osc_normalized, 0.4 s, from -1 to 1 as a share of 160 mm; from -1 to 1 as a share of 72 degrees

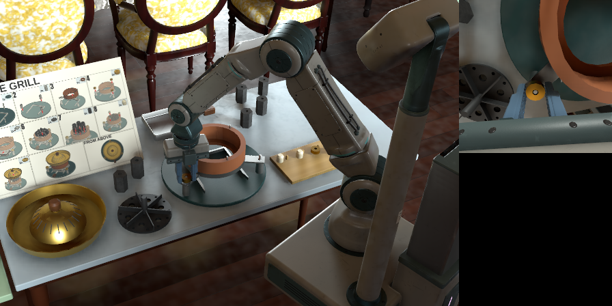R 498 172 74, 1 0 -100, -48 -88 0, 27. Base. Camera -508 1067 1259, 53 -56 -63, -71 -71 3

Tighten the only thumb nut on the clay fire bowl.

[0.000, 0.000, 0.000, 0.001, -0.001, -0.505, 0.61, 0.000, 0.000, 0.000]
